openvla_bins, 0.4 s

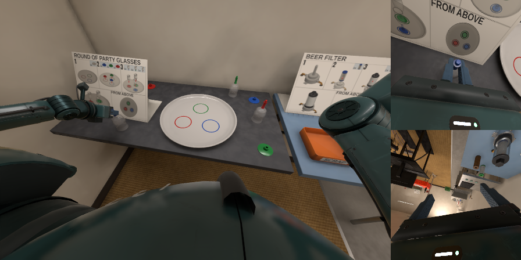R 645 -79 172, 73 60 33, -5 -43 90, 110. L -378 -81 602, 10 -7 99, 99 11 -10, 13. Base. Camera 503, 0 -65 -76

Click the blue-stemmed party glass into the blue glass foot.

92 85 157 2 78 54 255 128 128 128 128 128 128 0 128 128 128
